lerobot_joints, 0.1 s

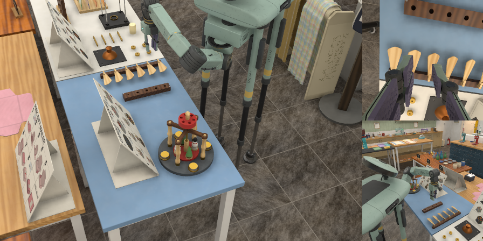R joints -13 118 58 114 50 103 -2, 415 -288 222, -1 -2 -100, 92 -38 0, 26. Torso joints 617. Base. Camera 1786 846 1430, -59 -41 -70, -58 81 2
{"j1.pos": -13.2, "j2.pos": 117.8, "j3.pos": 57.7, "j4.pos": 114.2, "j5.pos": 50.2, "j6.pos": 102.6, "j7.pos": -1.9, "grip.pos": 22, "t1.pos": 617.2, "forward.pos": 0.0, "left.pos": 0.0, "turn_left.pos": 0.0}

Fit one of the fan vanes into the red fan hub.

{"j1.pos": -7.9, "j2.pos": 115.5, "j3.pos": 58.8, "j4.pos": 118.2, "j5.pos": 52.4, "j6.pos": 99.9, "j7.pos": -9.2, "grip.pos": 22, "t1.pos": 616.3, "forward.pos": 0.0, "left.pos": 0.1, "turn_left.pos": 0.0}
